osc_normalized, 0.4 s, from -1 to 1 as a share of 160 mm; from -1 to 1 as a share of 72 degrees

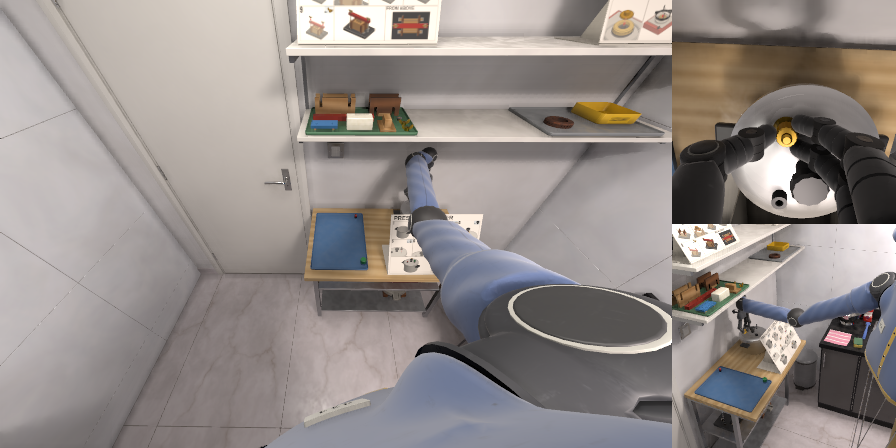R 829 -871 173, 0 0 -100, -47 -88 0, 15, tips 0 -19 177, 15 18 178, -15 18 178. Base. Head -26 44. Camera 132 -46 951, 64 -31 -70, -44 -90 0

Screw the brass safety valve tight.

[-0.015, 0.000, 0.006, -0.005, -0.003, 0.563, 0.71, 0.000, -0.028, 0.002, 0.000, 0.022, 0.002, 0.000, 0.016, 0.001, 0.000, 0.000, 0.000, 0.000, 0.000]
